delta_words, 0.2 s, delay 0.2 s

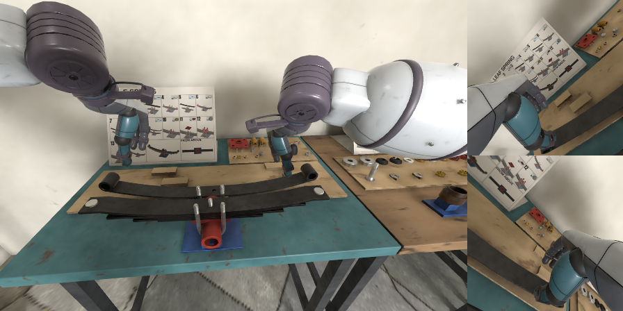R 142 285 432, 24 97 2, -8 0 100, 53, tips 22 21 153, 30 94 155, 6 95 154. L -255 225 398, -22 98 0, 6 1 -100, 53, tips 21 -21 153, 30 -95 155, 6 -95 155. Base. Head -4 31. Camera 401, 0 52 86, 100 0 0

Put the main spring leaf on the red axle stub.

R right 5 down 23 away 1 tipaway 0 open 1t499500500i500500500m500499500 L left 1 down 56 away 1 tipnear 1 ccw 1 tipleft 1 close 1t500500500i500499500m501500500 B500500500
